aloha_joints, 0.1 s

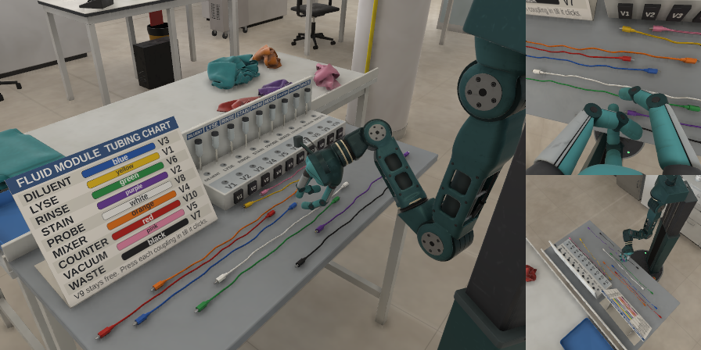R joints -20 -3 135 55 -91 116, 350 239 989, 27 40 -88, 21 -91 -35, 28, tips 0 29 107, 16 9 153, -16 9 153. Torso joints 724. Base. Camera -469 582 1625, 81 -24 -54, -29 -96 0
[-0.349, -0.046, 2.354, 0.954, -1.594, 2.028, 0.19, 0.000, 0.029, 0.107, 0.016, 0.009, 0.153, -0.016, 0.009, 0.153, 0.724, 0.000, 0.000, 0.000]

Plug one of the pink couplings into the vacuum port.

[-0.348, -0.048, 2.357, 0.955, -1.594, 2.027, 0.18, 0.000, 0.030, 0.106, 0.016, 0.009, 0.153, -0.016, 0.009, 0.153, 0.724, 0.059, -0.002, -0.057]
